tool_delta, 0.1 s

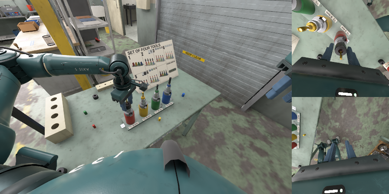R 391 211 209, 0 100 0, 95 -1 -32, 31. L -89 383 318, 0 100 0, -46 0 -89, 42. Base. Head 12 46. Camera 1315, 0 72 70, 100 0 0

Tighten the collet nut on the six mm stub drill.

R500500500 L500500500500500500484 B500500500 E500500
